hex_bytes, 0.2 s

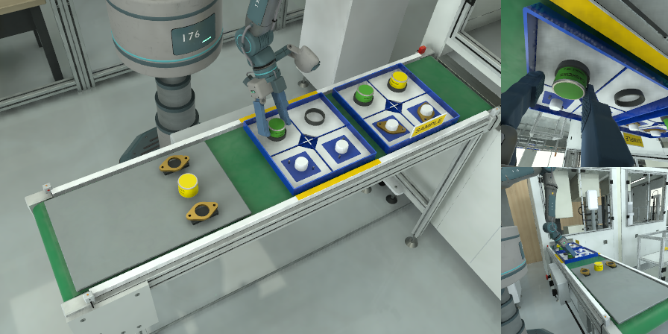R 136 984 952, 38 86 -35, 74 -5 67, 64. Camera 1030, 3 78 62, 100 -4 0

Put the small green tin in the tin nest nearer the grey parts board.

7FF7FC8028008008004B8
